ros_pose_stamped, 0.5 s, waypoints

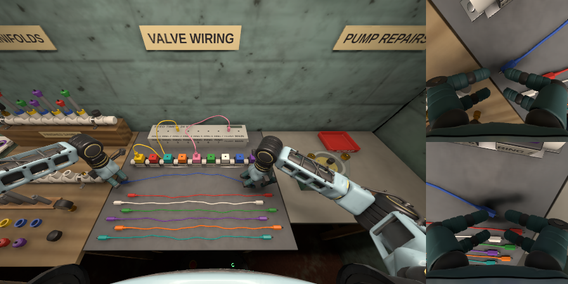R 393 -180 25, -3 -4 -100, 14 -99 3, 21, tips 19 -19 109, 19 18 109, -19 19 109, -19 -19 109. L 408 410 25, -3 5 -100, -51 -86 -3, 18, tips 19 17 109, 19 -17 109, -19 -18 109, -19 18 109. Base. Head 0 49. Camera 131 1 590, 66 0 -75, 0 -100 0
right_pose: {position: {x: 0.3933, y: -0.1797, z: 0.0253}, orientation: {x: 0.997, y: 0.069, z: -0.018, w: 0.017}}
right_gripper: {position: 0.0209}
right_thumb: {thumb_x: 0.0186, thumb_y: -0.0188, thumb_z: 0.1090}
right_index: {index_x: 0.0186, index_y: 0.0183, index_z: 0.1090}
right_middle: {middle_x: -0.0186, middle_y: 0.0186, middle_z: 0.1087}
right_ring: {ring_x: -0.0186, ring_y: -0.0186, ring_z: 0.1089}
left_pose: {position: {x: 0.4078, y: 0.4104, z: 0.0254}, orientation: {x: -0.964, y: 0.263, z: 0.021, w: 0.023}}
left_gripper: {position: 0.0183}
left_thumb: {thumb_x: 0.0185, thumb_y: 0.0175, thumb_z: 0.1089}
left_index: {index_x: 0.0186, index_y: -0.0171, index_z: 0.1091}
left_middle: {middle_x: -0.0186, middle_y: -0.0181, middle_z: 0.1089}
left_ring: {ring_x: -0.0186, ring_y: 0.0179, ring_z: 0.1090}
base: {forward: 0.0000, left: 0.0000, turn_left: 0.000}
head: {pan: -0.001, tilt: 0.850}

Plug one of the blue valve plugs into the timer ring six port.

right_pose: {position: {x: 0.3943, y: -0.1826, z: 0.0294}, orientation: {x: 0.959, y: 0.267, z: -0.066, w: 0.062}}
right_gripper: {position: 0.0180}
right_thumb: {thumb_x: 0.0185, thumb_y: -0.0178, thumb_z: 0.1090}
right_index: {index_x: 0.0186, index_y: 0.0174, index_z: 0.1090}
right_middle: {middle_x: -0.0186, middle_y: 0.0177, middle_z: 0.1088}
right_ring: {ring_x: -0.0186, ring_y: -0.0176, ring_z: 0.1089}
left_pose: {position: {x: 0.4076, y: 0.4081, z: 0.0306}, orientation: {x: -0.894, y: 0.436, z: 0.073, w: 0.076}}
left_gripper: {position: 0.0166}
left_thumb: {thumb_x: 0.0185, thumb_y: 0.0166, thumb_z: 0.1089}
left_index: {index_x: 0.0186, index_y: -0.0167, index_z: 0.1091}
left_middle: {middle_x: -0.0186, middle_y: -0.0171, middle_z: 0.1091}
left_ring: {ring_x: -0.0186, ring_y: 0.0167, ring_z: 0.1091}
base: {forward: 0.0000, left: -0.0001, turn_left: 0.000}
